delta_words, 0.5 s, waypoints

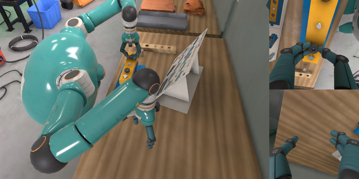R 27 570 358, 0 100 -1, -33 1 94, 86, tips 0 -52 145, 12 51 147, -12 51 147. L -25 611 864, 1 100 -1, -100 1 3, 17, tips 0 17 144, 12 -17 146, -12 -17 146. Base. Camera 784, -1 71 70, 100 1 0

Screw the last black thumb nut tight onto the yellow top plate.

R right 0 open 1t500500500i500500500m500500500 L right 1 up 1 away 1 tipaway 1 cw 57 close 15t500472485i500520491m500522490 B500500500
